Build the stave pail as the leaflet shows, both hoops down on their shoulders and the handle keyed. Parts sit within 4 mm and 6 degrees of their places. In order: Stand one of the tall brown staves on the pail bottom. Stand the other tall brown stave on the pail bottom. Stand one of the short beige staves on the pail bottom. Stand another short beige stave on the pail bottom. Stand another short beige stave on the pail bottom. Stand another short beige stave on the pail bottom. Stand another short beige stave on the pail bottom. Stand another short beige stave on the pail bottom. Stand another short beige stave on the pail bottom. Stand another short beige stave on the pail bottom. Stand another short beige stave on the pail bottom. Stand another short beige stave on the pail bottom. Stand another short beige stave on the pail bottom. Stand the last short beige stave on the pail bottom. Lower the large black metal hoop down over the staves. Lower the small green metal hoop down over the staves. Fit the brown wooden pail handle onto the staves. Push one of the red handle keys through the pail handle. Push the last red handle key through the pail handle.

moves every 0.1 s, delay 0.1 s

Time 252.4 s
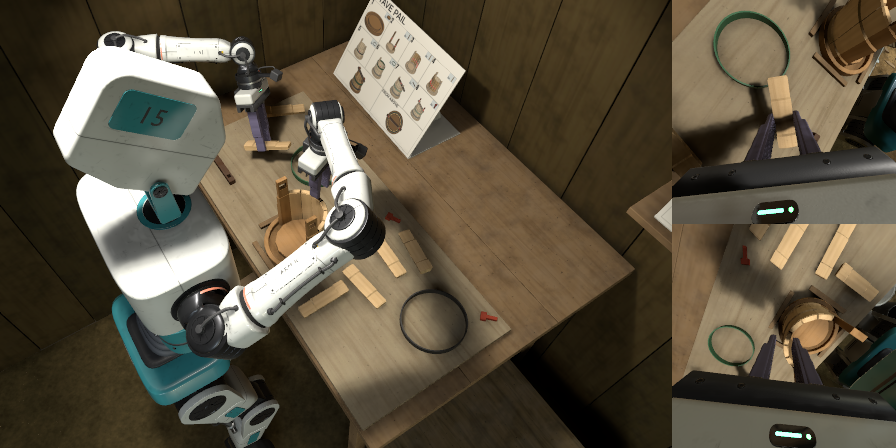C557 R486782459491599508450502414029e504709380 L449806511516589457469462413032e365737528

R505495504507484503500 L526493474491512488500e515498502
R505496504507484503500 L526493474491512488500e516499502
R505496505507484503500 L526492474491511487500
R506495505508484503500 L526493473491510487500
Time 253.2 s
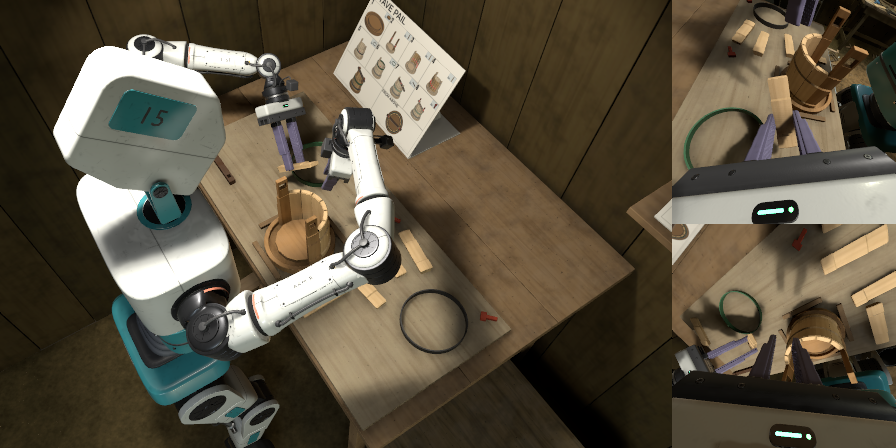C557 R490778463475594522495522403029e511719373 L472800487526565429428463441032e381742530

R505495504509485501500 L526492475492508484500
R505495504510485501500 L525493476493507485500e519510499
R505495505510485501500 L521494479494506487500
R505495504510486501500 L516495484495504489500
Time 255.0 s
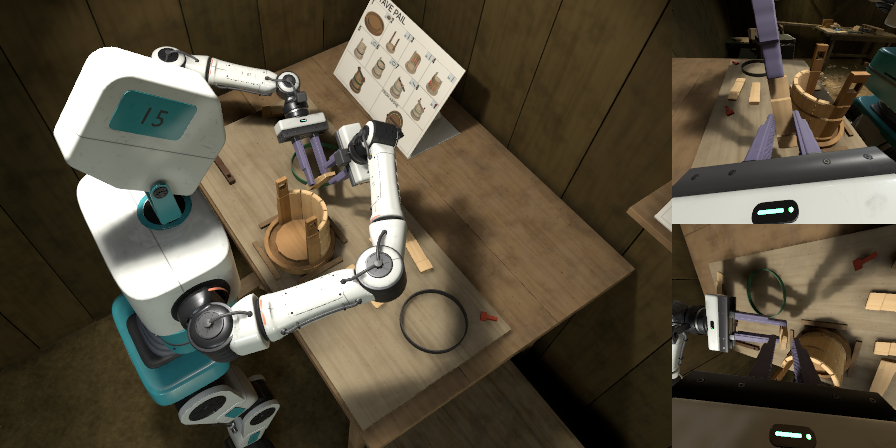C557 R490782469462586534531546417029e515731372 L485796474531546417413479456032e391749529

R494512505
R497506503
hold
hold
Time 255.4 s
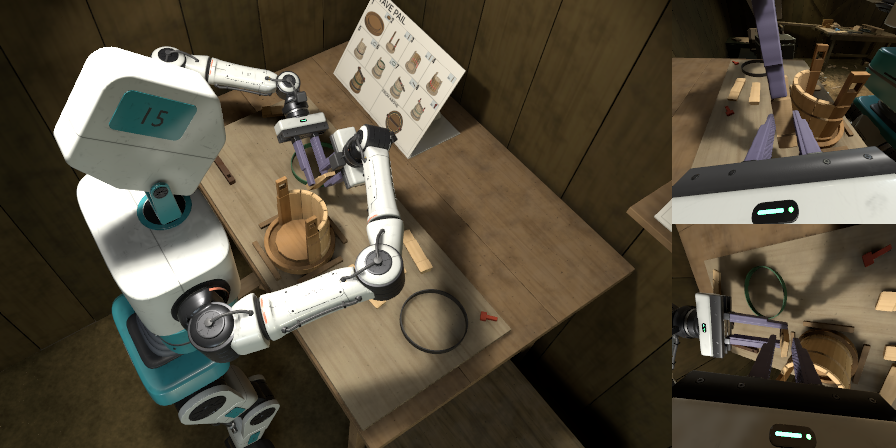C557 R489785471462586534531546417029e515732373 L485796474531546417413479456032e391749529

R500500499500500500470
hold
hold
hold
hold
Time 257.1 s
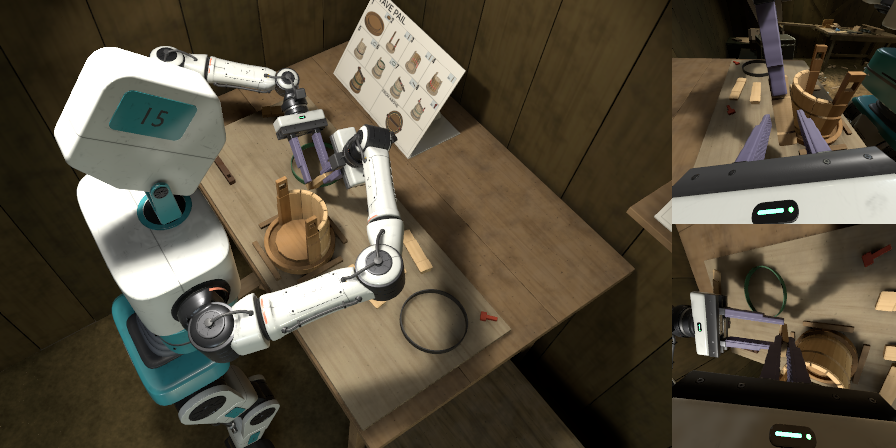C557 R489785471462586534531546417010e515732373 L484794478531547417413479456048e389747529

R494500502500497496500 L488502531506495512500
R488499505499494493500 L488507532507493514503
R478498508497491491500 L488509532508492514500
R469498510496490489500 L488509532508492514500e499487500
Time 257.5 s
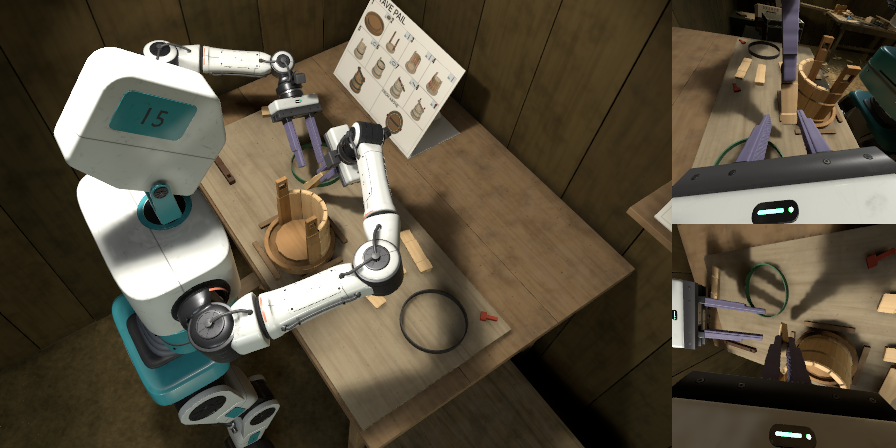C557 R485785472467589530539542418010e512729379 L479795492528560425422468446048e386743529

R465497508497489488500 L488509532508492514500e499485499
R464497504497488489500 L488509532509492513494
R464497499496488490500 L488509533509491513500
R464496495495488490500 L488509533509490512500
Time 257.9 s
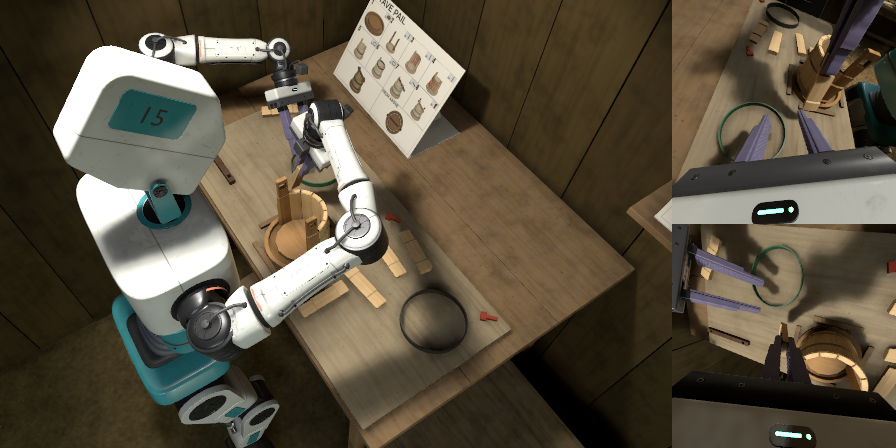C557 R469784475478596520559529425010e503721391 L473799506523574437437462432051e386738529

R465495488495488490500 L488509533509490512505
R466495482495487491500 L488509533509490512500
R470495476494487491500 L489508532510490511500
R475497473494488492500 L488509533510489510500
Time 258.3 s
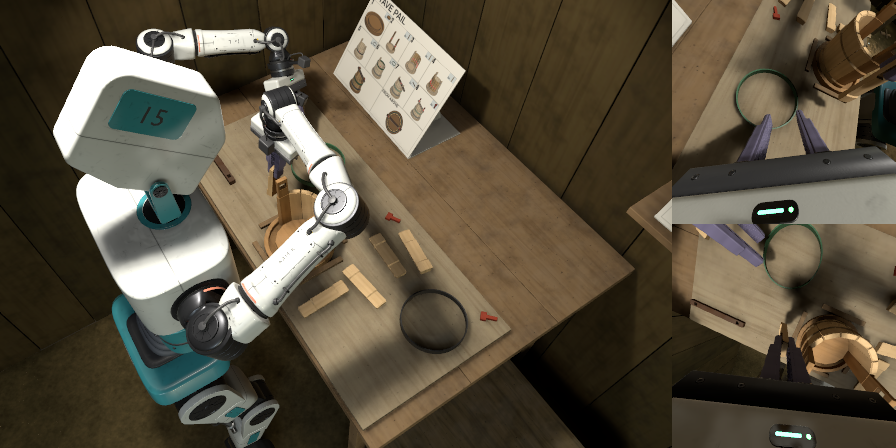C557 R454782469490599509576513437010e494714397 L468803521518585451456462418046e386735529

R488502474494490493500 L488508533510489510500e501491498
R501508478495492495500 L488508533510489510500e503491498
R511513483497496498500 L489508533510488509500e503494499
R515515488 L488508534511488508500e501495499
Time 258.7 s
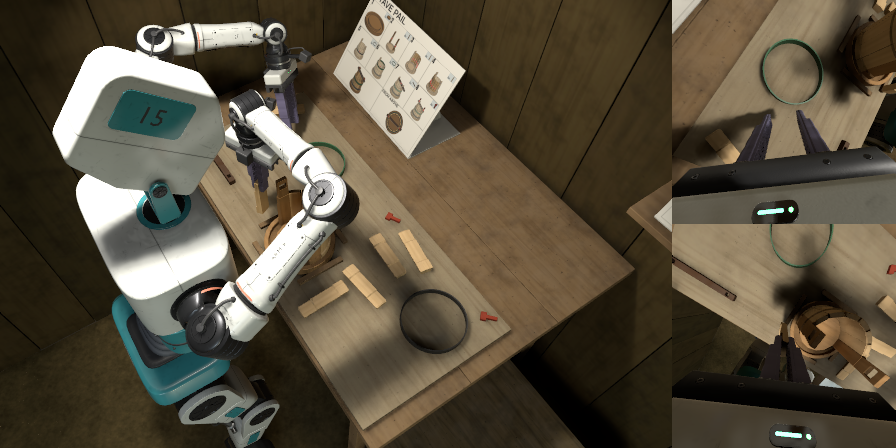C557 R450784459500600501585501447010e494712397 L463807536512594467477471407046e387732528

R513514492 L487507534511488508500e502495499
R511510494 L487507534511488507500e502495499
R508506496 L488507534511488506500e502499500
R503503498 L489507532511488506500e500504500
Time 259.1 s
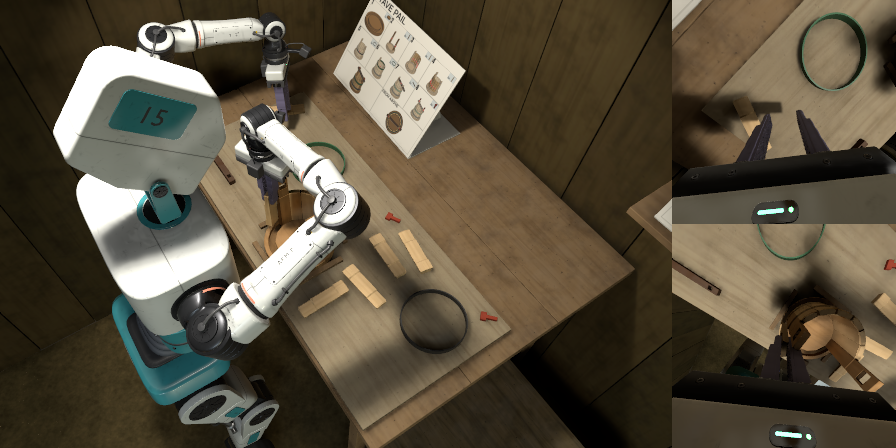C557 R456789455499600500585500447010e498714393 L457810551506599485498485401046e388731528

L490506527510489505500
R500500500 L491505522508492504500
L495502514505495502500
L498501506502497501500
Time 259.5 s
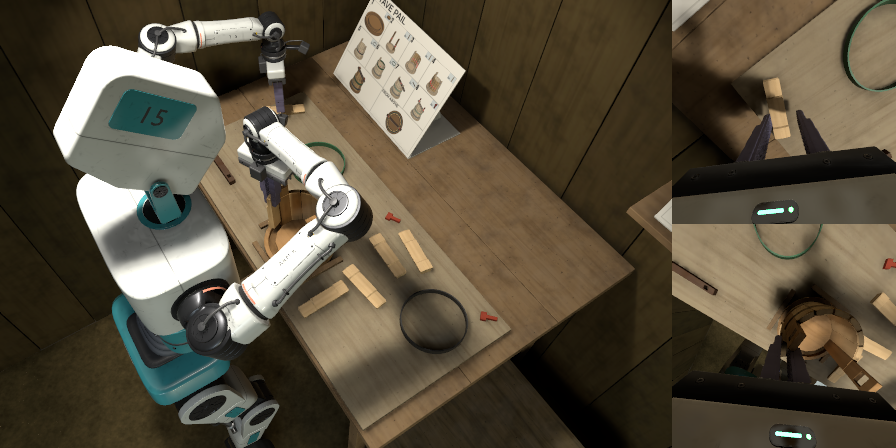C557 R456790455500600500585500447010e498714393 L454812563500600499513499401046e389731528

R500500500 L499501502
hold
L500500500
hold
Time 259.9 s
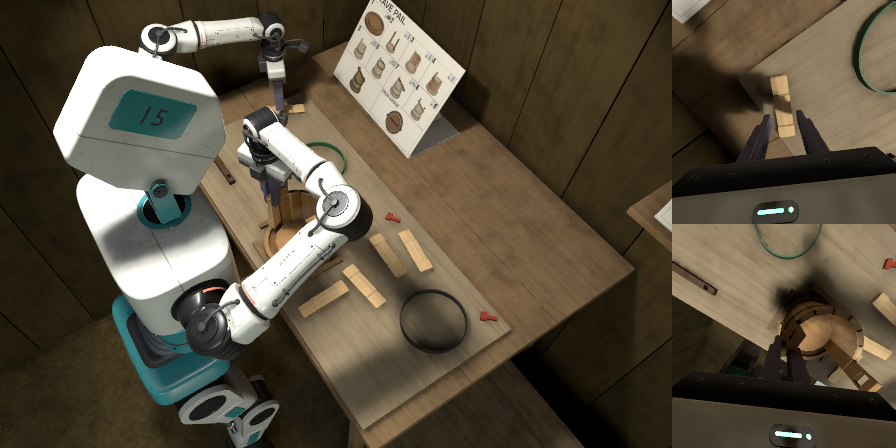C557 R456790455500600500585500447010e498714393 L453812564500600500514500401046e389732528

hold
R502503499 L500507500501500500500
R504505498499499500500 L500515500
R503506498 L500519501
R502505499 L500518501
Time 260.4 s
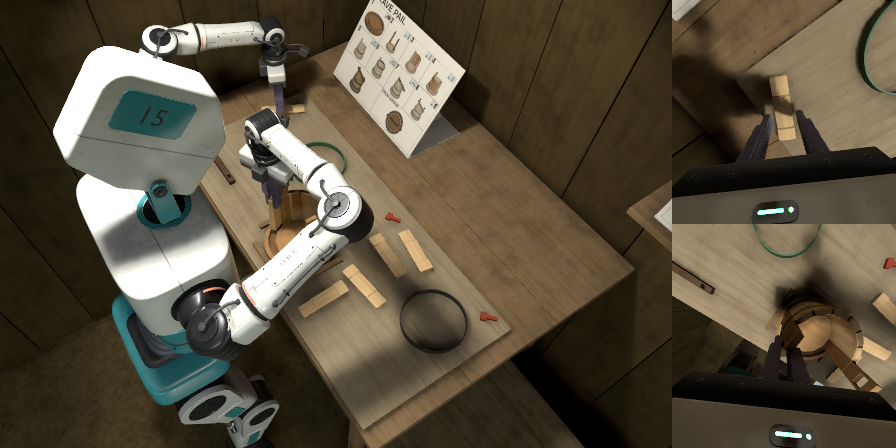C557 R457792454499600499585500448010e499715393 L453818564500600500514500401046e389734528

R501505499 L500514500
R500506500 L500509499500500500460
R500507500 L501505500500500500460
R500508500 L501502500500500500460
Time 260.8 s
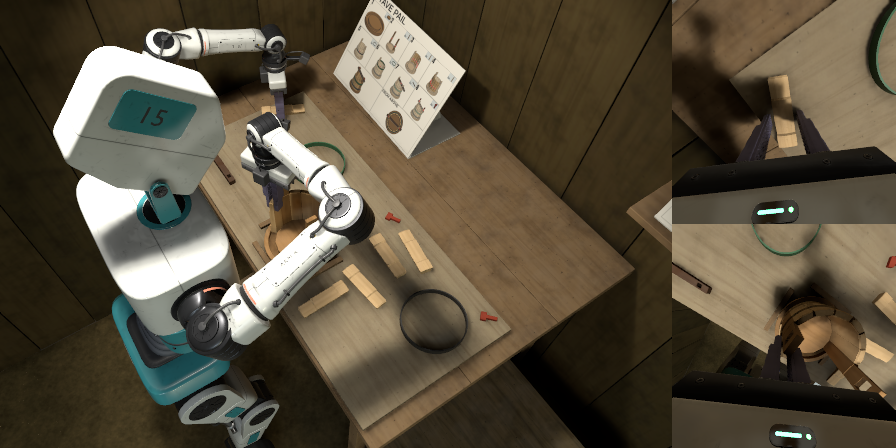C557 R457794454499600499585500448010e500716393 L453822564500600500514500401046e390736528

R500506500 L500500500
R500503500 L499500500500500500467
R500501500
hold
hold
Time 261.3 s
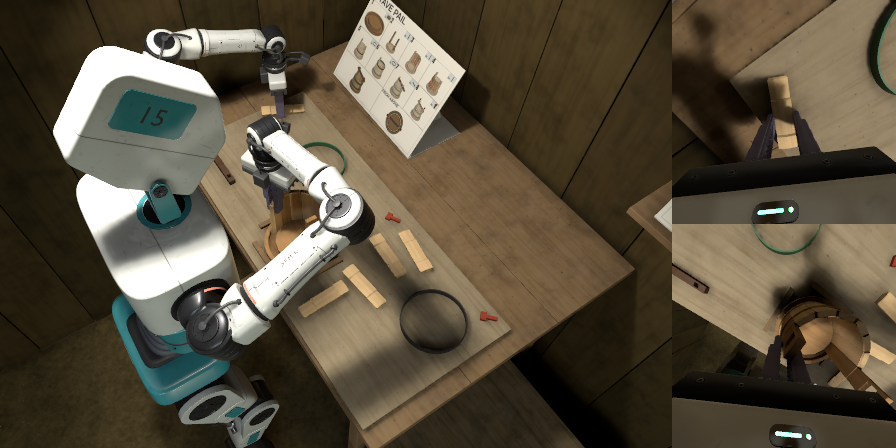C557 R457796454499600499585500448010e500717394 L453822564500600500514500401032e390736528

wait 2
R500501500500500500515 L500495500
R500501500500500500513 L500489500
L501484500
L501481499500501499500
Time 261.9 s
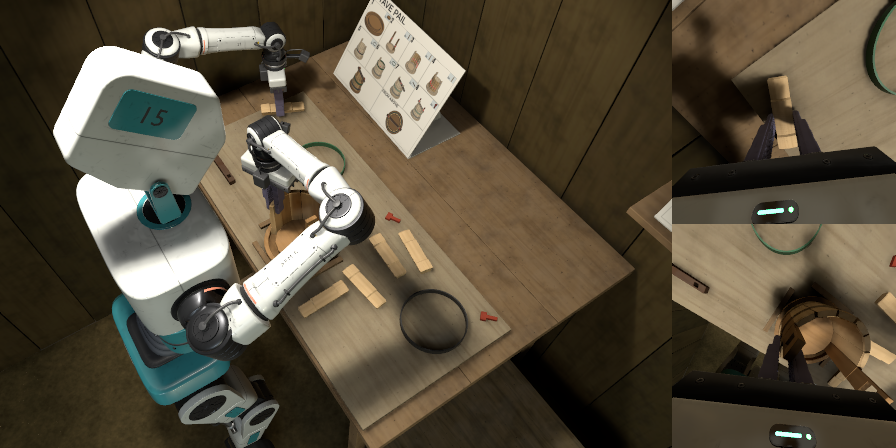C557 R457796454500600499585500448023e500717394 L453818564500600500514500401032e389734528

L504479495499504497500
R500499500 L508478489497507493500
R500492500 L513479481496510490500
R500485500e497489497 L517479475496512488500
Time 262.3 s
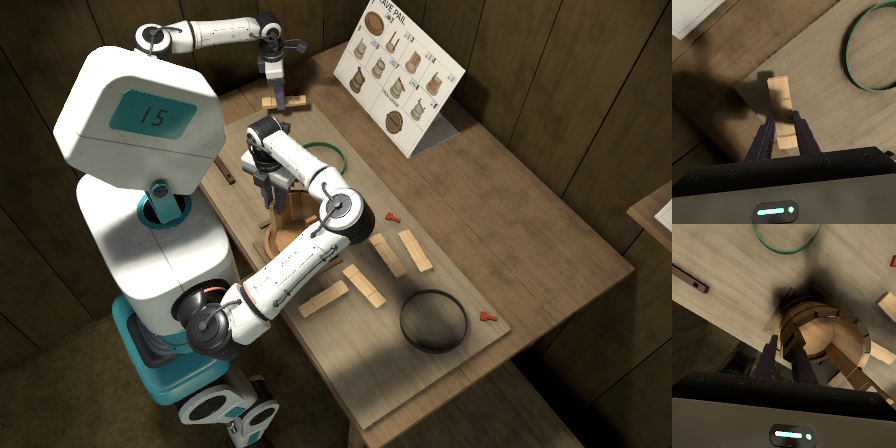C557 R457795454499600499585500448023e500717393 L457809559510599496504496400032e383732528

R500478500 L518478471497512488500
R500473500 L519478471497512487500
R500471500 L519478471497513486500
R500471500500500500506 L519478471498512486500e485499499
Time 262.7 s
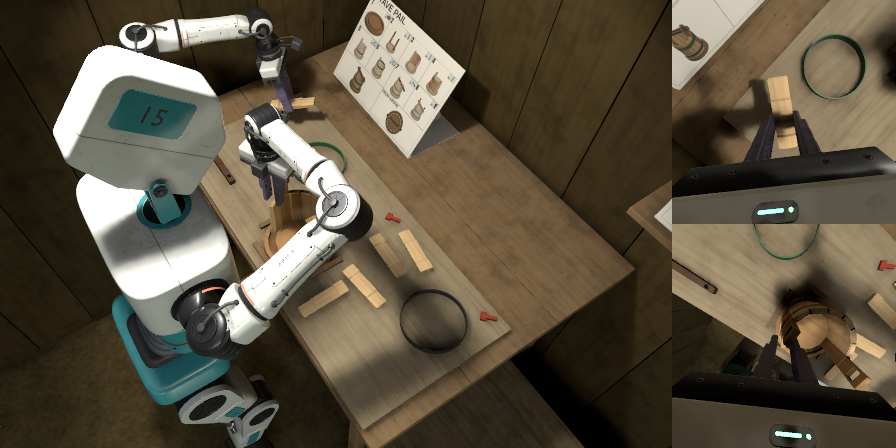C557 R457784454499600499585500448023e498711391 L465799546528595489484493402032e375731529

R500472500 L519478471499512486500
R501472501 L519478472499512486500
R506472506504500503500 L519478472499511486500
R513474513508500505500 L519478472500511486500
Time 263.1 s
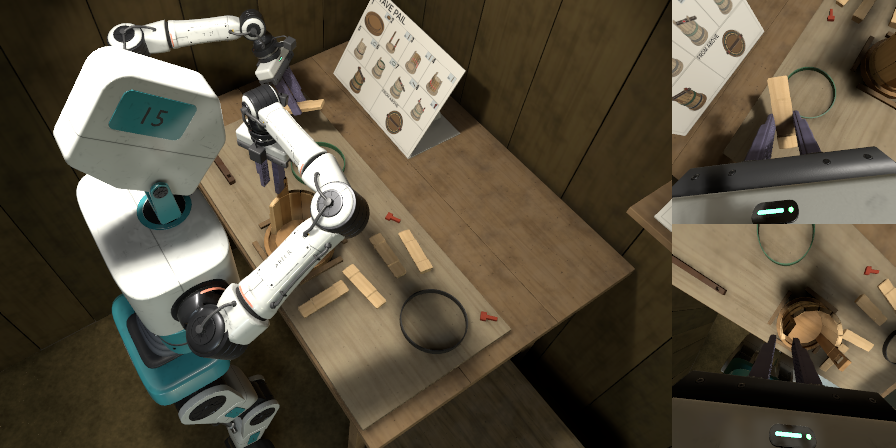C557 R458771455498600502585503448029e497707389 L473789533545588481465498406032e370732528

R524478522511500507500 L519478471501511485500
R532482530513500509500 L518478471501510485500
R536483534514500510500 L518477472501510485500
R536482534515500509500 L519477472502510485500e494499499
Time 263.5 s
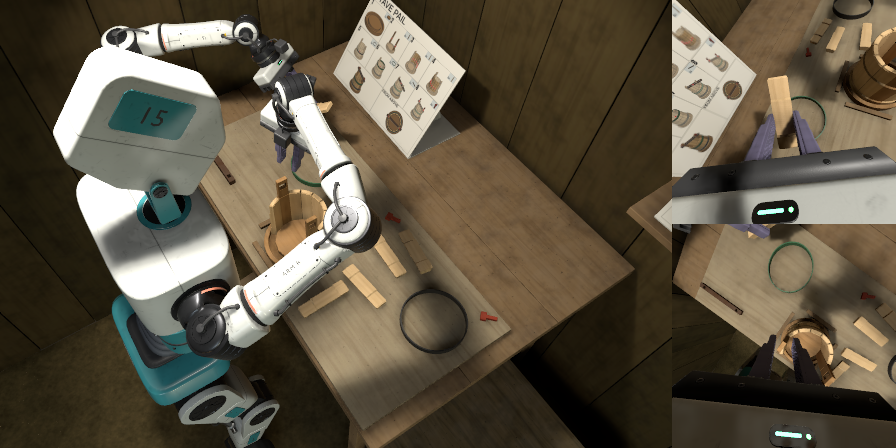C557 R471762467485597521584524451029e504712383 L481779520560576475451509413032e367734528

R536482533515500509500 L519477472503509484500
R536482533515500509500 L517477473503509484500
R536481533515500509500 L514481477502507487500
R535481532514500508500 L511485482502505490500
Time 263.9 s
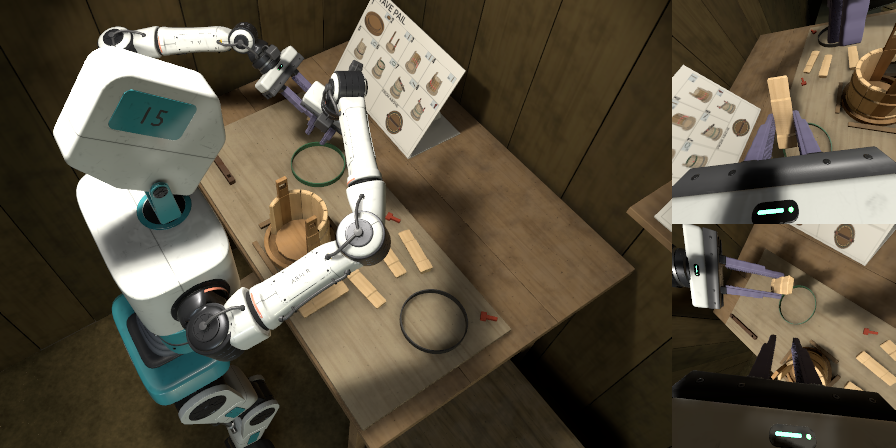C557 R488753481472586542579545459029e507719382 L489770508572563469444524421032e365734528

R530484528512500507500 L507490489501503493500
R523488522510500505500 L504495495500502496500
R514492514507500503500 L501498498
R506496506
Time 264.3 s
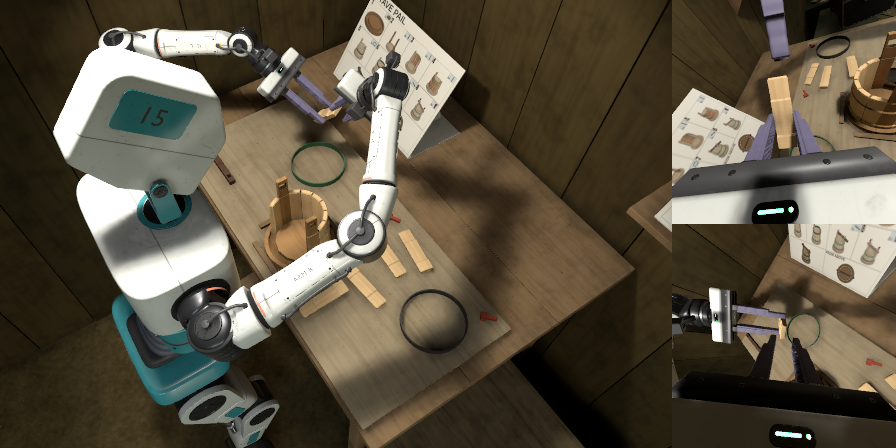C557 R499748491465577553575557467029e507723387 L491767505575558467443529423032e365735528

R502498502
R500499501501500500500
hold
hold
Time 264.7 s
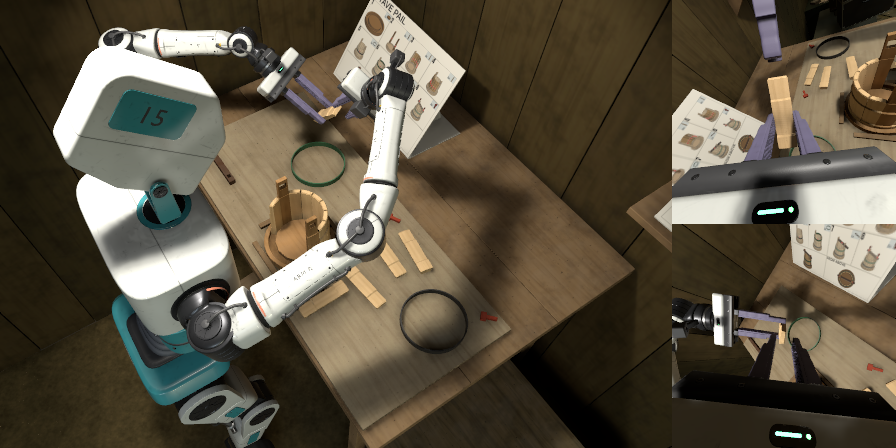C557 R499747492464576554575558468029e507723387 L491767505575558467443529423032e365735528

hold
R496504504499501500500
R492508509499502499500
R491511511499501499500
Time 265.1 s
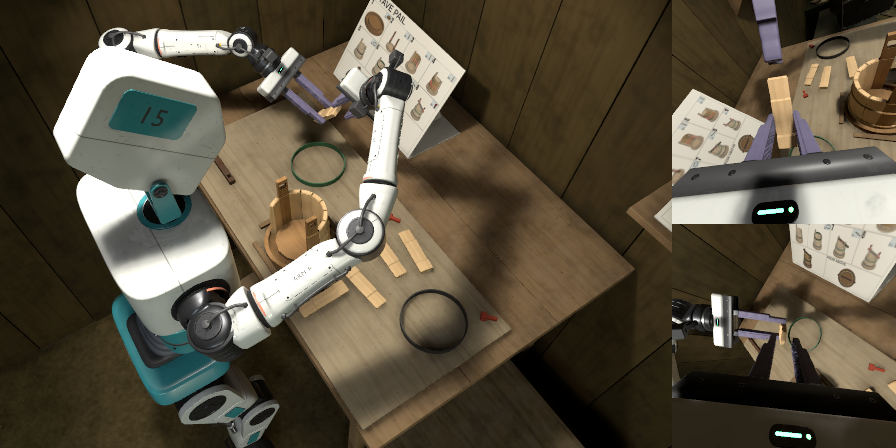C557 R497749493466577554575557466029e506723388 L491767505575558467443529423032e365735528

R492514510
R493515510
R494514510
R495511507
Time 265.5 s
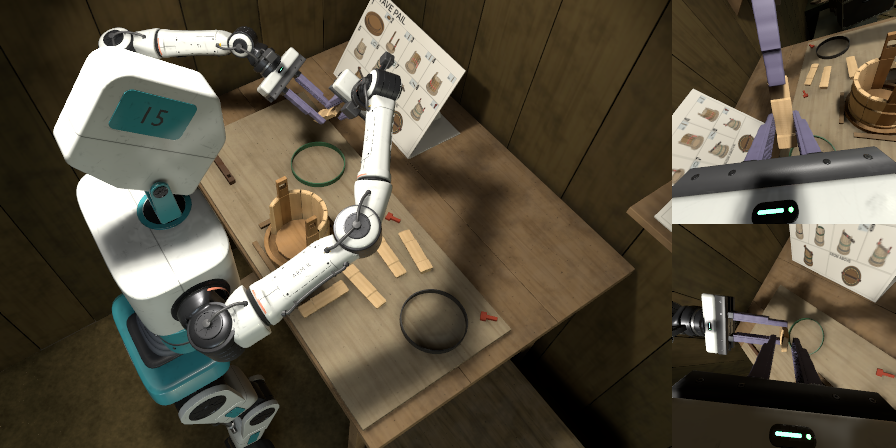C557 R494755498466577554575557466029e505726391 L491767505575558467443529423032e365735528

R497507505
R498504502
hold
R500500500
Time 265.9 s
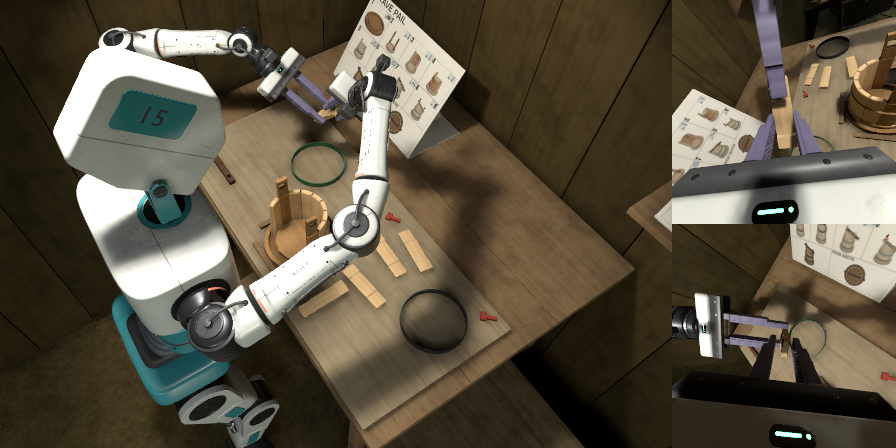C557 R493757499466577554575557466029e504727392 L491767505575558467443529423032e365735528

R500500500500500500470
hold
hold
hold
hold
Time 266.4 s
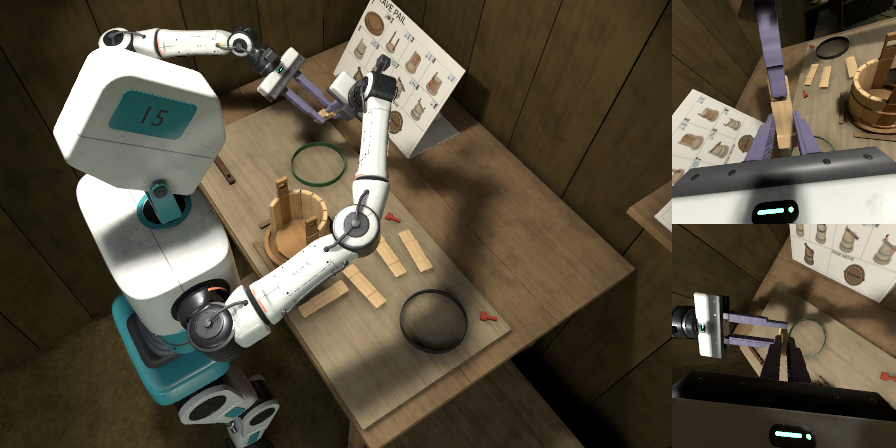C557 R493757499466577554575557466010e504727392 L491767505575558467443529423032e365735528

hold
L501500500501500500516
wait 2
L500501500
hold
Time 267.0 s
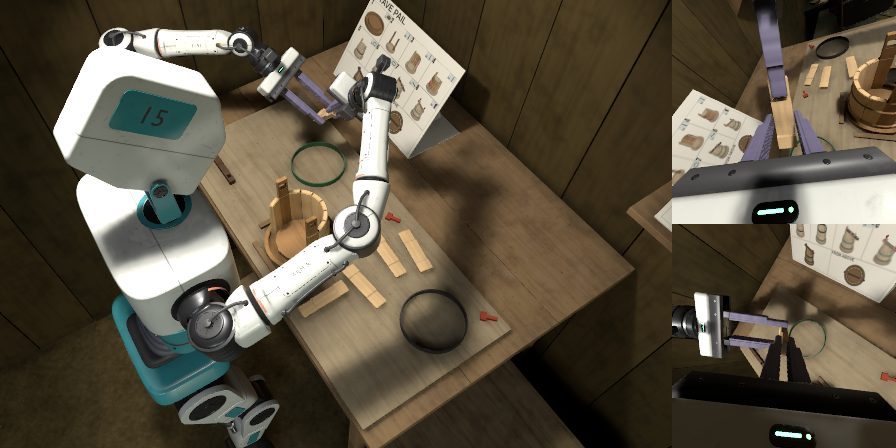C557 R493757499466577554575557466010e504727392 L491767505575558467443529423048e366735528

hold
L499499500
L495496502
L490492504
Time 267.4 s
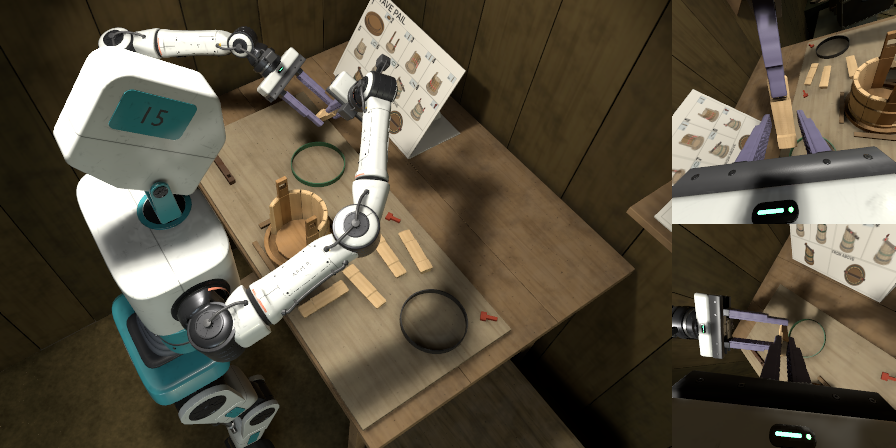C557 R493757499466577554575557466010e504727392 L490766505575558467443530423048e365735528

L485488506
R499500500 L481486507
R493503497498499497500 L480485508
R484506493496497494500 L480485509500500500482
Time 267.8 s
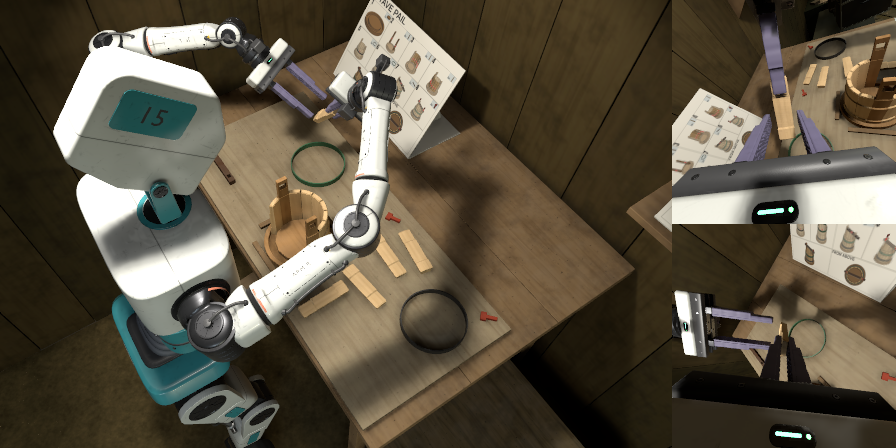C557 R492758499467578553576555466010e504727392 L482760508575558467444530423048e358736527

R470509488494495492500 L480485509
R460513483492493490500 L482484507499499501500
R457515478491493490500 L490483504497497502500
R458515475491493490500 L501481500494494503500
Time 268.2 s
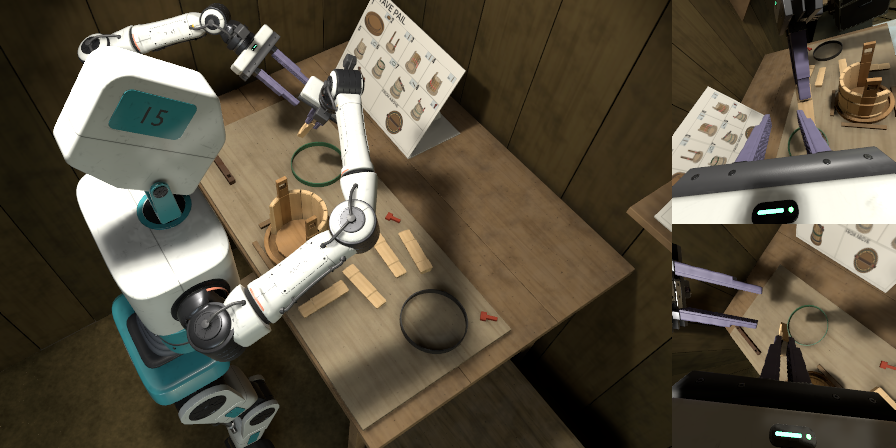C557 R476763492474588541586540468010e503722392 L475753512575558468445527421031e353736525

R460516472491493491500 L518479492491491504500
R462516469491493492500e492485501 L532478486489489505500e529477505
R465516465491492492500 L538476482488488505500
R467515462491492492500 L536476479489488504500
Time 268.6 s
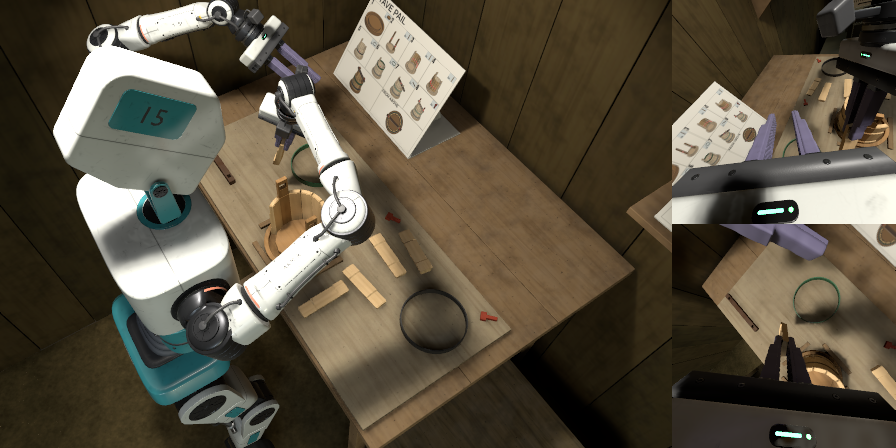C557 R459770479484595526594523473010e500715392 L487743506575559470457510410030e365728527

R470516460490492492500 L534476478489488504500
R474515458490492492500 L533476477488488504500
R478515455490492493500 L532475475488488503500e530472491
R482515454490492493500 L530475472488488503500
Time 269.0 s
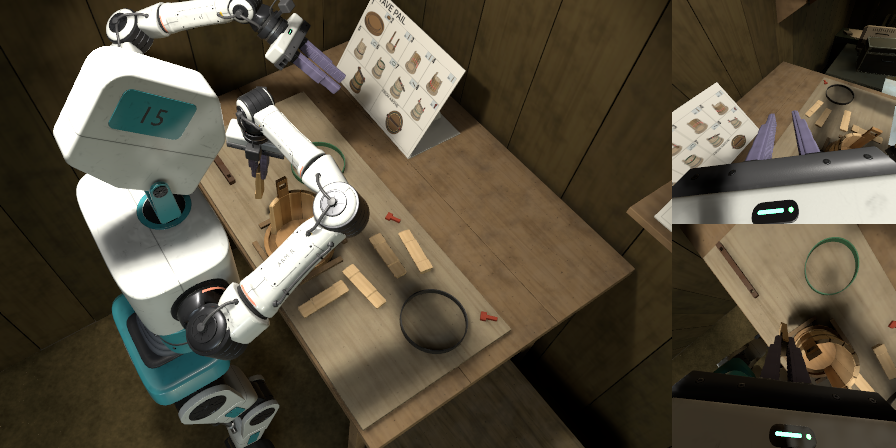C557 R447777460494599511598508483010e497711393 L501732496576559474474491404030e379716524

R493516463491494494500 L526475469488488503500
R506517475493495496500 L524476468489488504500
R514517487496497499500 L521476466489488504500
R518516495 L517476463488488503500
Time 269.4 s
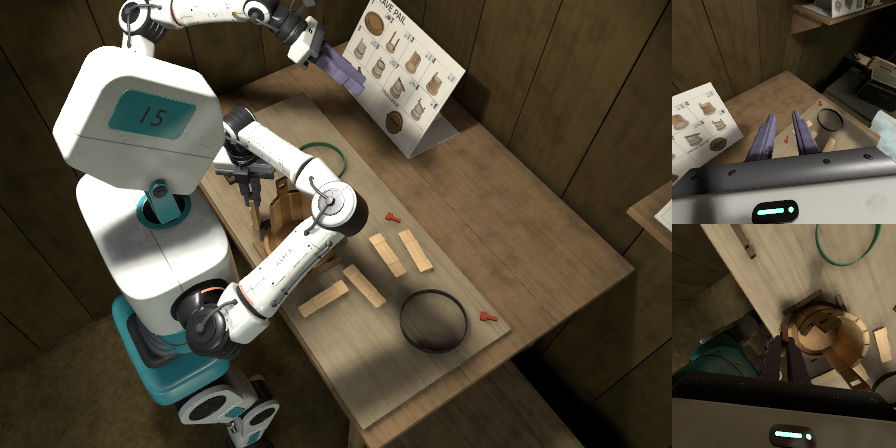C557 R447785448500600500600500490010e498712392 L512721481577560477493473404030e391704516

R516513499 L511477460488488502500e513472477
R512510499500500499500 L507478459488488502500e509471474
R508506499 L502479458488488503500
R504503500 L498481458488488503500
